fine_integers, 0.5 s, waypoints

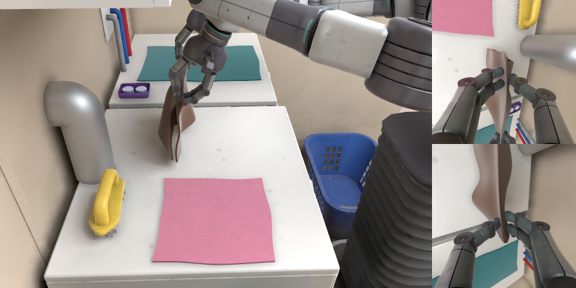R 714 -202 205, 48 0 -88, 88 -2 48, 4, tips 0 -12 147, 12 7 147, -12 10 146. L 712 -24 203, 45 -1 -89, 89 -1 45, 4, tips 0 14 147, 12 -8 148, -12 -6 148. Camera 663 720 631, -2 -79 -61, -100 3 0
71406,-20179,20472,19572,19215,5013,362,0,-1246,14684,1152,694,14720,-1152,958,14635,71248,-2429,20254,19719,19386,4585,425,0,1432,14656,1152,-819,14797,-1152,-587,14840

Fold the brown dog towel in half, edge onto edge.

72146,-20391,20535,19535,19174,4978,0,0,-13,14174,1152,-160,14369,-1152,316,14422,71976,-2361,20396,19728,19387,4693,0,0,136,14123,1152,262,14310,-1151,585,14327
